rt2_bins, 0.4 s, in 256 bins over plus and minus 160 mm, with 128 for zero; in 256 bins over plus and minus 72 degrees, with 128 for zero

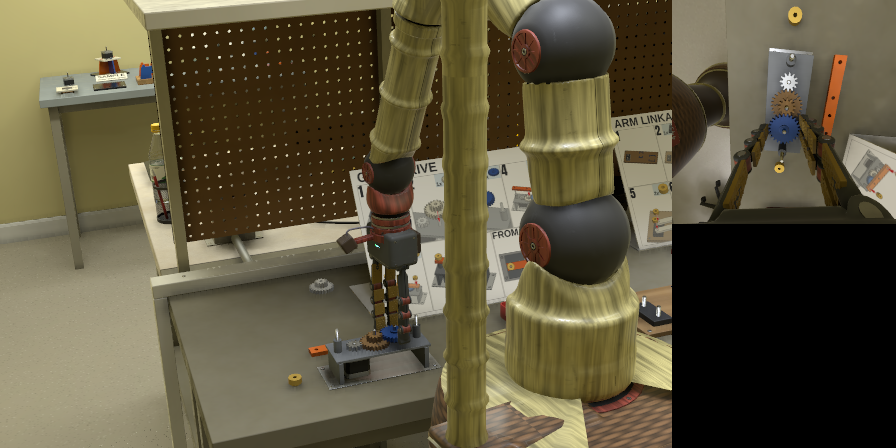R 457 25 77, -1 0 -100, 100 -1 -1, 50. Base. Camera -763 663 783, 86 -38 -35, -42 -91 -5

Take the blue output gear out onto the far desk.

0 128 128 129 128 128 128 174 128 128 128
